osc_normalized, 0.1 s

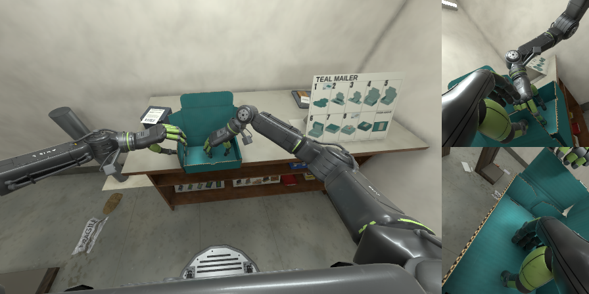R 507 -21 837, 0 1 -100, -4 100 1, 51, tips 15 15 123, 21 80 125, 4 82 125, -13 83 122, -28 85 109. L 456 120 953, 17 -65 -74, -19 72 -67, 36, tips 15 -22 124, 21 -72 126, 4 -73 125, -13 -73 122, -27 -75 109. Base. Head -4 49. Camera 99 -4 1352, 66 -5 -75, -7 -100 0

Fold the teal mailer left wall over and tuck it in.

[0.000, 0.000, 0.000, 0.000, 0.000, 0.000, -0.15, 0.000, 0.000, 0.000, 0.000, 0.000, 0.000, 0.000, 0.000, 0.000, 0.000, 0.000, 0.000, 0.000, 0.000, 0.000, 0.000, 0.056, -0.011, 0.000, 0.000, 0.000, 0.26, 0.000, 0.000, 0.000, 0.000, 0.000, 0.000, 0.000, 0.000, 0.000, 0.000, 0.000, 0.000, 0.000, 0.000, 0.000, 0.000, 0.000, 0.000, 0.000, 0.000]
